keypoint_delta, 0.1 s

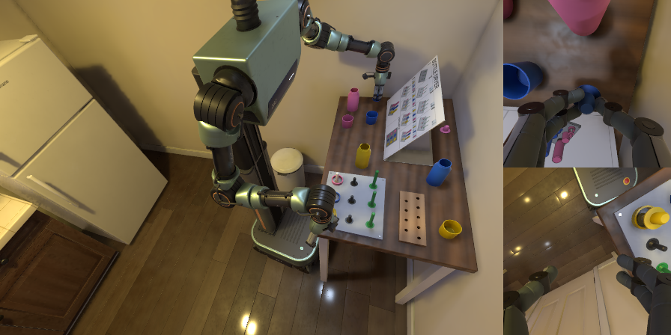R 50 836 330, 0 100 0, 73 0 68, 72, tips 0 -45 146, 12 44 146, -12 44 146. L 459 909 1080, 0 100 0, 32 0 95, 12, tips 0 17 145, 12 -11 146, -12 -13 146. Base. Camera 994, -18 77 61, 97 23 0

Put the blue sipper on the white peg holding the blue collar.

R500500499497500498504500504t500500500i500500500m500500500 L484479470494500487502499509t500489496i500505498m500507497 B500500500
